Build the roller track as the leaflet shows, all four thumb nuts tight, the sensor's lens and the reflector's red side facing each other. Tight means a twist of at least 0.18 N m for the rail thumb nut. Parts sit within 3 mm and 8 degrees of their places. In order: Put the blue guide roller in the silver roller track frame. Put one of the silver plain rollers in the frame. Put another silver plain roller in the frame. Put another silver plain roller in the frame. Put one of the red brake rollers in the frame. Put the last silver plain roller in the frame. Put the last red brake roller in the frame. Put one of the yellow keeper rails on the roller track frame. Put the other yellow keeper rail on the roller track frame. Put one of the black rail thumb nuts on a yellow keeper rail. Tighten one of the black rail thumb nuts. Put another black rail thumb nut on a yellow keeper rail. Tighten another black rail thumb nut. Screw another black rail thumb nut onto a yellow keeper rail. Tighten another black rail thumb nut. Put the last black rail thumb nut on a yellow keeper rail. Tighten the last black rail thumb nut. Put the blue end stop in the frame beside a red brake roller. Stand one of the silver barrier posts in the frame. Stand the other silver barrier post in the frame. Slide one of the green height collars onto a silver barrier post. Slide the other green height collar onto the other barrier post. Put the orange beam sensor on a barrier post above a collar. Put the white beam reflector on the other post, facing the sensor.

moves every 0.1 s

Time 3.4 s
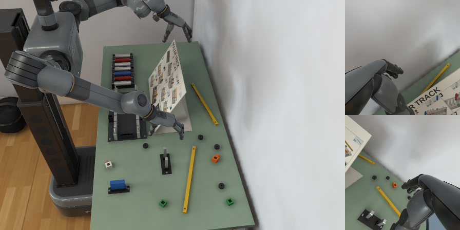C547 R494728447500600500599500513096t517487622i529606624m506607625r482607621e398631419 L504696561500600500401500488096t517513622i529394623m506393625r482393621e431676631

hold
R500495500e498498502
R500488500e494495504
R500481501e491492506
R499477501e489492505
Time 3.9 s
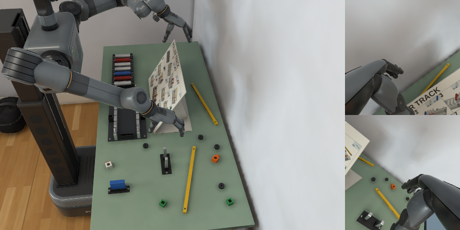C547 R494723447500600500599500513096t517487622i529606623m506607625r482607621e396629420 L504696561500600500401500488096t517513622i529394623m506393625r482393621e431677631

R499479501e489497501
R499485500e492501498
R500493500e496502498
hold
hold
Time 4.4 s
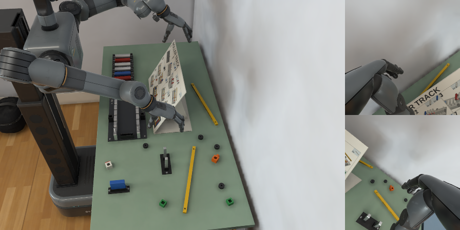C547 R494717447500600500599500513096t517487622i529606623m506607625r482607621e392629420 L504696561500600500401500488096t517513622i529394623m506393625r482393621e431677631

hold
hold
R500497500 L499497500
R500490500e499491500 L500490500e500491500
R500481500e499483500 L500482500e500482500
R499476500e498479500 L500476500e500478500
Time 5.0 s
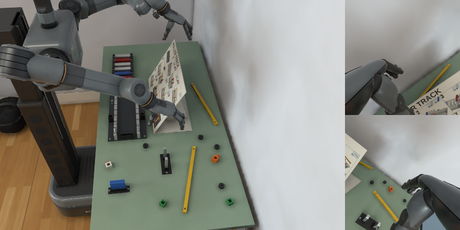C547 R494713447500600500599500513096t517487622i529606623m506607625r482607621e392625420 L504692561500600500401500488096t517513622i529394623m506393625r482393621e431672631

R499476500e498480500 L499477500e500479499
R500479500e500480500 L499479500e500480500
R500487500e503481499 L500486500e499483501
R500495500e503489499
hold
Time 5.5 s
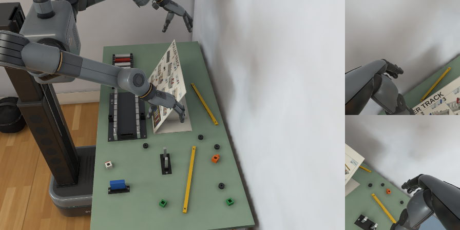C547 R493704447500600500599500513096t517487622i529606623m506607625r482607621e392616420 L504682561501600500401501488096t517513622i529394623m506393625r482393621e431663631

hold
hold
hold
B500500501
B497500509
B493500522
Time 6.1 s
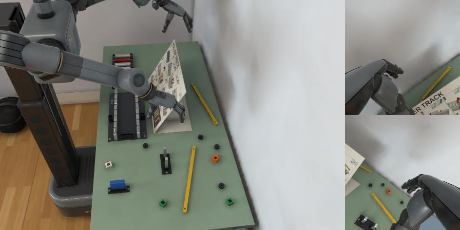C547 R494704447499600500599500514096t517487622i529606623m506607625r482607621e392616420 L504683562500600500401500487096t517513622i529394623m506393625r482393621e430663632

B489500536
R498498502 L497499503 B485499548
R499498503 B481499558
R499499502 L498499502 B478499566
B477498571
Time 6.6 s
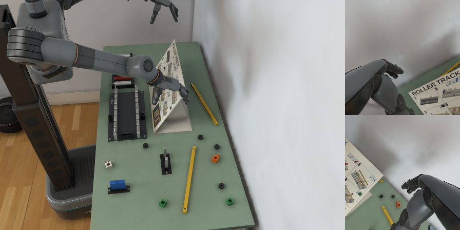C547 R497704472499600500595500532096t517487622i529606623m506607625r482607621e403616425 L486683586500600500405500469096t517513622i529394623m506393625r482393621e400663640

B476498576
R500500500 B475498576
B475498573
B477498570
B479499563
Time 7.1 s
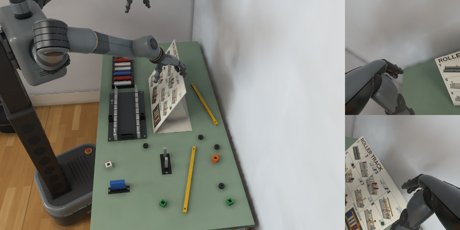C547 R494704508500600500582500557096t517487622i529606623m506607625r482607621e416616437 L450683615500600500417500444096t517513622i529394623m506393625r482393621e353663643

B482499554
B485499545
R501501499 B489499534
R501500499 B493500520
R501500499 L502500499
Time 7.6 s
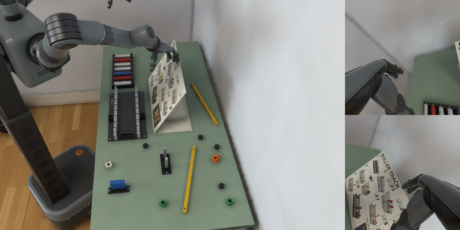C547 R487704526500600500573500569096t517487622i529606623m506607625r482607621e422616445 L428683625501600500427501432096t517513622i529394623m506393625r482393621e328663639

hold
R502501499
hold
hold
R498499500
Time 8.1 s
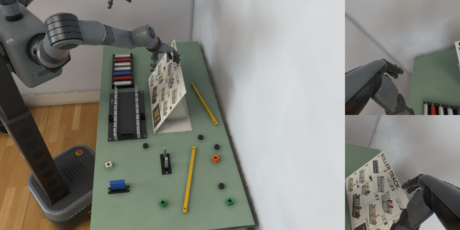C547 R488704526499600500573500569096t517487622i529606623m506607625r482607621e421616444 L429683625500600500427500432096t517513622i529394623m506393625r482393621e329663638

hold
hold
hold
Lm500502500
Lm500519499r501511502
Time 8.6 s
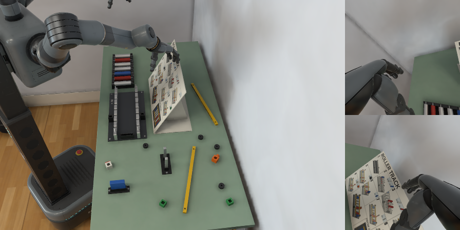C547 R488704526499600500573500569096t517487622i529606623m506607625r482607621e421616445 L429683625500600500427500432096t517513622i529394623m506393625r482393621e329663638

Lm500544486r504542495
Li500501500m500556464r505564468
Lm500544457r504554450
Lm500521467r501527455
hold
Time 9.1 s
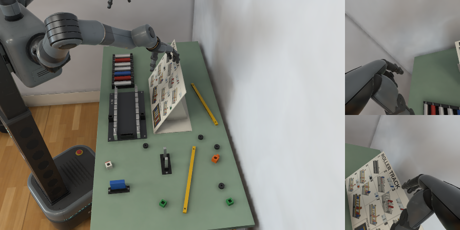C547 R488704526500600500573500569096t517487622i529606623m506607625r482607621e421616445 L429683625500600500427500432072t517513622i529395624m506454587r487459584e329663638

Lm500502493r500501492
Li500501501m500500495r500499494
R499501495 L500503499500502500500t500494502i499511502r500499496
R497502487e492500493 L500508497500506500500t500489502i498517502
R494504476e484501487 L500518495500512500500t500488502i499514501
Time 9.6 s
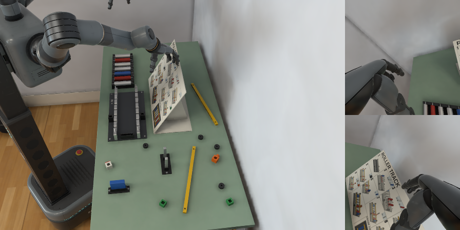C547 R487705523500600500573501569096t517487622i529606623m506607625r482607621e420616443 L429684624500600500424500435061t517508623i528405626m506456575r487460567e328664639

R492507465e477501484 L499529492500519500500t500489500i499510499
R491508462e476503483 L498537490500524500500t500490499i499509499
R492507468500500500500e479503485 L498540489500526499500t500491500i499510500
R494505478e485500492 L498542489500527499500t500489500i499512500
R497504486e490497499 L499543490500527500500t500488500i499512500
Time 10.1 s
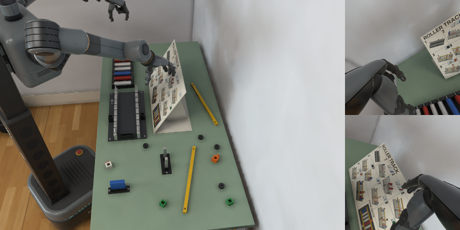C547 R483708507500600501572499569096t517487622i529606623m506607625r482607621e408616436 L428704619500600501404501473037t517492624i526421625m506456575r487460567e319673639

R499502493e495497501 L499543490500528500500i499511500
R500501497e498499500 L499543489499528499500t500492500i500505500
L499542489499527499500t500492500i500504500
L499543488500527500500t500495500i500501500
L499542488500528500500t500493499i499511498m500500499r500500499
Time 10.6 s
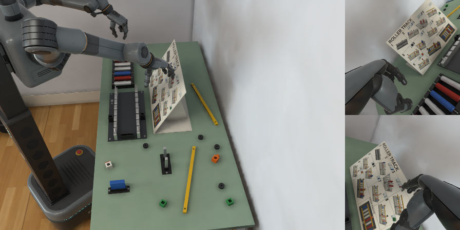C547 R483708505500600500573500569096t517487622i529606623m506607625r482607621e407616437 L428727613501600500403501525018t517479624i525432625m506456575r487460567e316681638

L499542489500528500500t500499500i500501500m500500501
L499542489500528499500t500497499i500503499m500500501
L499543489500528499500t501487497i499509497m500500498r500500498
L499542489500527500500t500498500i500497500m500500499r500500501
L499542488501527500500m500500501r500500501
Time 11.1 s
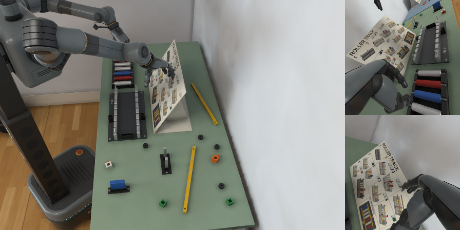C547 R483708505500600500573500569096t517487622i529606623m506607625r482607621e407616437 L427748607501600500425501566006t518470622i525441623m506456574r487460565e324690635

R500500500 L499539489501526500500m500500501e523513490
L499534491500523500500i500497501m500500501e522511490
L499528493500518500500e518510490
L499523495500512500500
L499517497501507500500
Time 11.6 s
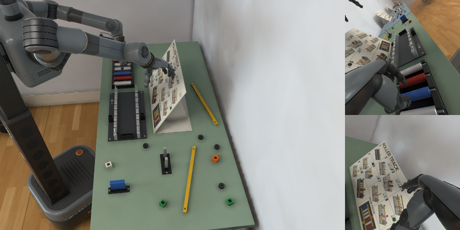C547 R483708505500600500573500569096t517487622i529606623m506607625r482607621e407615437 L427767602501600500458501591013t517474623i525433625m506456575r487460567e334696629

L499511499
L500505500
hold
hold
L500501500
L501505500
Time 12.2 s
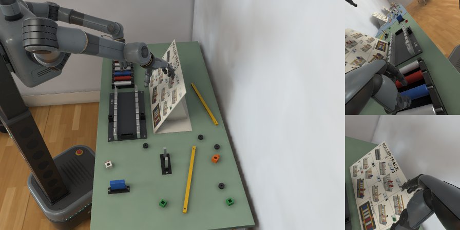C547 R483708505500600500573500569096t517487622i529606623m506607625r482607621e407615437 L427771602501600500462500592013t517474623i525433625m506456575r487460567e335698628

L502510499500501500500
L502514499
L501516499
L501513500
L500508501
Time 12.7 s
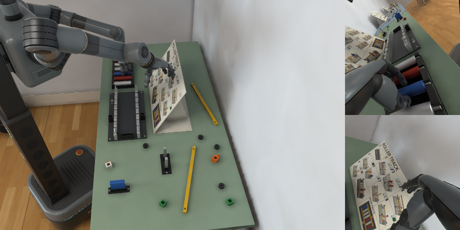C547 R483709505500600500573500569096t517487622i529606623m506607625r482607621e407615437 L428778601501600500463500593013t517474623i525433625m506456575r487460567e338701625

L500504500
hold
Li500499500
Lt500497500i500502500
Lt500495500i500504500
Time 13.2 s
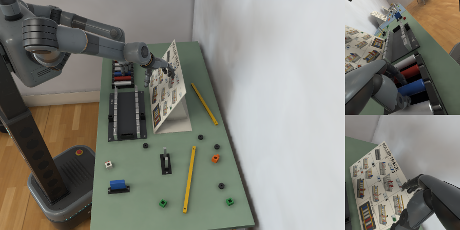C547 R483708505500600500573500569096t517487622i529606623m506607625r482607621e407615437 L428779601501600500463500593012t517474623i525434625m506456575r487460567e338701625

hold
Lt500497499i500502499
Lt501490498i499509497m500500498r500500498
Lt502483495i499516494m500500497r500500497
Lt502481494i498518493
Lt502481494i498518493m500500497r500500497
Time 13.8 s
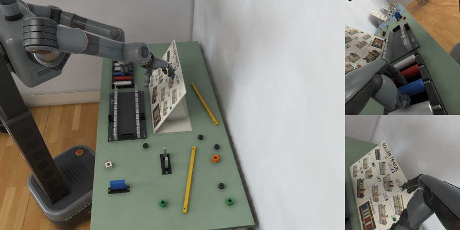C547 R483708505500600500573500569096t517487622i529606623m506607625r482607621e407615437 L428779601501600500463500593008t516471623i525437624m506456572r487460564e338701625

Lm500500497r500500497
Lm500500497
Lm500500497r500500497
hold
Lm500500497r500500497
hold
L500499499t504482495m500500497r500499498
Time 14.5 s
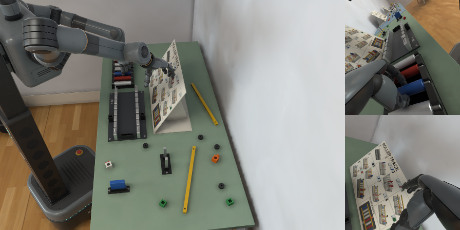C547 R483708505500600500573500569096t517487622i529606623m506607625r482607621e407615437 L428779601501600500462500593008t516471623i525437624m506456567r487460559e338701625

hold
hold
L500489499t503481494m500499498r500499499
L500476498
L502461491e496483512
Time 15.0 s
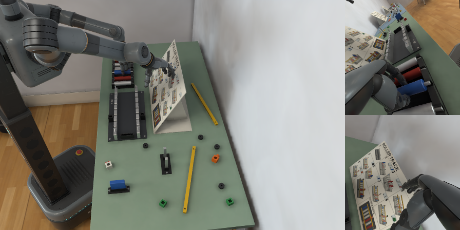C547 R483709505500600500573500569096t517487622i529606623m506607625r482607621e407615437 L428774601501600500463500593008t516471623i525437624m506455564r487458557e337700626

L504453481501500500500
L508461463503500501500
L511475447504500501500
L514489438505500501500
L515497436505500501500
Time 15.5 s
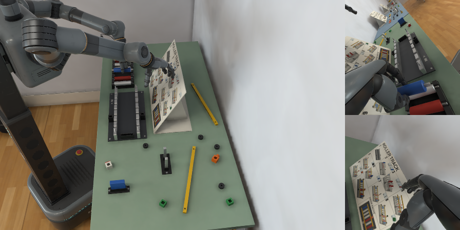C547 R483708505500600500573500569096t517487622i529606623m506607625r482607621e407616437 L432758579500600506462494593008t515471623i525437624m506455563r487458557e343694627

L514504437505500500500t506482494r500499499
L513508441504500500500
L509515455503500500500
L506521471e516507482
L503520486501500499500
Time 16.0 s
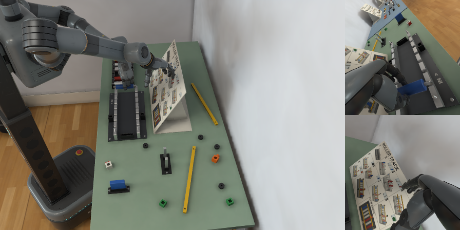C547 R483708504500600500573500569096t517487622i529606623m506607625r482607621e407615437 L438764552499599513463487592008t516471623i525437624m506455563r486457556e357698616

L501515497
L499509501
hold
hold
hold
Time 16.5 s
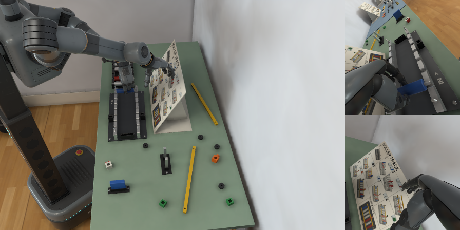C547 R483708505500600500573500569096t517487622i529606623m506607625r482607621e407615437 L438768552500599514463487592008t516471623i525437624m506455563r486457556e357699614

L501500500500500501500
L501501501499500501500
L501504501
L500507500
L500510499
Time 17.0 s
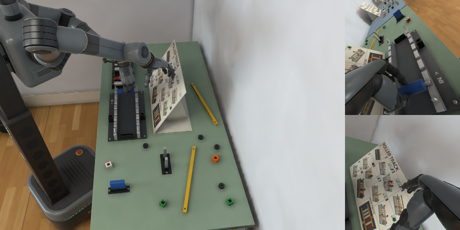C547 R483709505500600500573500569096t517487622i529606623m506607625r482607621e407615437 L439770552499599513463488592008t516471623i525437624m506455563r486457556e358700613

L500511500
L500509500
L500507500
hold
hold
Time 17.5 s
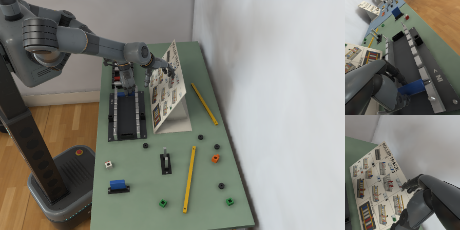C547 R483708505500600500573500569096t517487622i529606623m506607625r482607621e407615437 L439774552499599513463488592009t517471623i525437624m506455563r486457556e358702612

hold
L500500500t502490498i499509498
Lt500499500i500501500
Lt500501500i500499500
Lt500502500i500499500
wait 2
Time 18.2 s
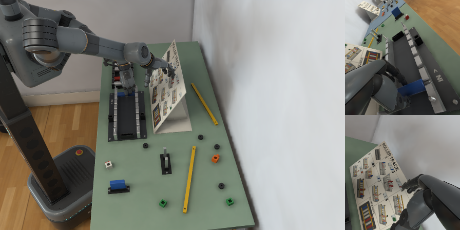C547 R483709505500600500573500569096t517487622i529606623m506607625r482607621e407615437 L439774552499599513463488592012t516474623i525435625m506455563r486457556e358702612

L500495500
L499485500i500500499
L497477510499500500500
L492473527497500500500i500499500m500501505r500502504
L486479543494500499500i500498501m500502507r500501505
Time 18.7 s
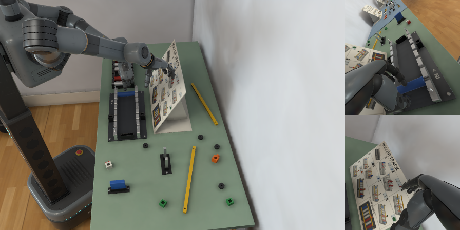C547 R483709504500600500573500569096t517487622i529606623m506607625r482607621e407615437 L437766557499599511463489592012t517474623i525435624m506455564r486458557e354698617

L483491553492500499500m500501508r500501505
L484503551492500499500t500501500m500500506r500501506
L487511540494500500500m500499505r500501505
L492515525497500500500r500501505
L498515510
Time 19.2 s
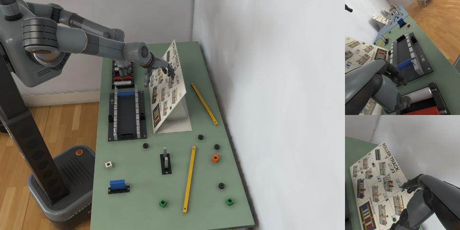C547 R483708505500600500573500569096t517487622i529606623m506607625r482607621e407615437 L430768579501600500463501593013t516475623i525433625m506456574r487460566e340699625

L500511501m500500501
hold
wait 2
L500500501
L500501501
L500506500
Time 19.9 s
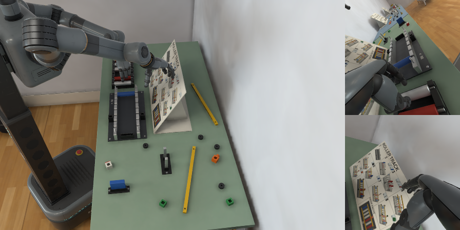C547 R483708505500600500573500569096t517487622i529606623m506607625r482607621e407615437 L430770579501600500463500593013t516475623i525433625m506456575r487460567e340700625

L499512500e502502498
L499516500e503504497
L500517500e503506495
L500514500
L500509500
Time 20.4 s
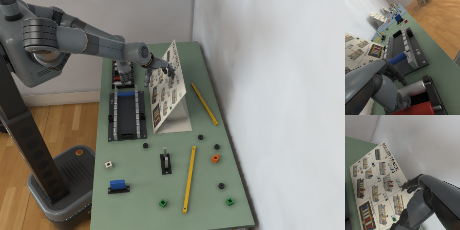C547 R483708505500600500573500569096t517487622i529606623m506607625r482607621e407615437 L430778579501600500463500593013t516475623i525433625m506456575r487460567e342702623

hold
hold
Lt501498500i500503500
Lt500496500i499505500
L500500500
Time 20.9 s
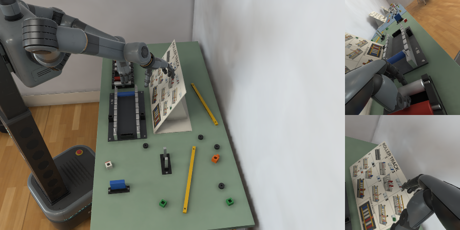C547 R483708505500600500573500569096t517487622i529606623m506607625r482607621e407615437 L430779579501600500463500593011t517474623i525435625m506456575r487460567e342703622

Lt500501500i500501499
Lt501494498i500508497m500500499r500500499
Lt502486496i499514495m500500497r500500497
Lt502480494i498518493
Lm500500497r500500497
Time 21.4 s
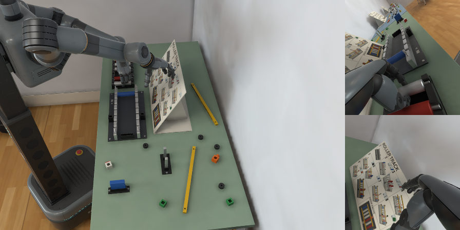C547 R483709505500600500573500569096t517487622i529606623m506607625r482607621e407615437 L430779579501600500463500593009t516472623i525437624m506456573r487460564e342703622

Lm500500497r500500497
Lm500500497r500500497
Lm500500497r500500497
L500498500m500500497r500500497
L500491500
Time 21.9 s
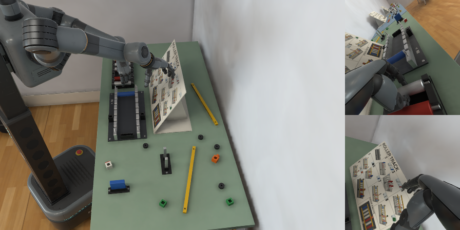C547 R483709505500600500573500569096t517487622i529606623m506607625r482607621e407615437 L430779579501600500462500593008t516472623i525437624m506456568r487460560e342703622

L500481500m500500497r500499497
L501467497
L502456490t504483495m500500497
L506459475502500501500
L510470459504500501500m500499498r500498499
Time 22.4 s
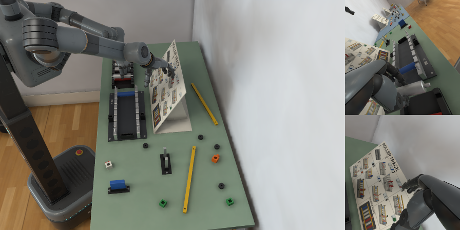C547 R483708505500600500573500569096t517487622i529606623m506607625r482607621e407615437 L431762575501600501462499593008t515471623i525438624m506456564r487459557e342697626

L513484448506501501500e531493487
L515495444506501501500e536496480
L514504446505500501500
L513510452505499500500
L508517467504500500500
